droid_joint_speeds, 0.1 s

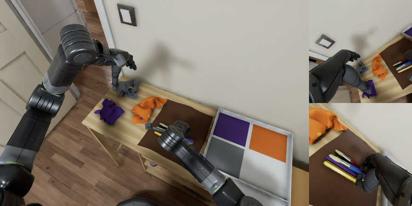R joints 62 20 -75 96 27 -85 71, 514 -22 867, 0 -1 -100, 100 -1 0, 3, tips 18 33 107, 18 58 108, 7 45 64, -10 42 57, -22 41 52. L joints 83 33 -39 104 55 -115 45, 498 191 1184, 0 0 -100, -100 0 0, 96, tips 15 12 123, 21 -106 124, 4 -106 125, -13 -107 122, -28 -104 102. Torso joints 310. Base. Camera 182 -123 1613, 50 31 -81, 47 -88 -5

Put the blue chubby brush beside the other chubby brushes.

[-0.09, 0.02, -0.03, -0.04, -0.09, 0.10, 0.02, 1.00, 0.000, 0.000, 0.000, 0.000, 0.000, 0.000, 0.000, 0.000, 0.000, 0.000, 0.000, 0.000, 0.000, 0.000, 0.000, 0.00, 0.00, 0.00, 0.00, 0.00, 0.00, 0.00, 0.00, 0.000, 0.000, 0.000, 0.000, 0.000, 0.000, 0.000, 0.000, 0.000, 0.000, 0.000, 0.000, 0.000, 0.000, 0.000, 0.000, 0.000, 0.000, 0.00]
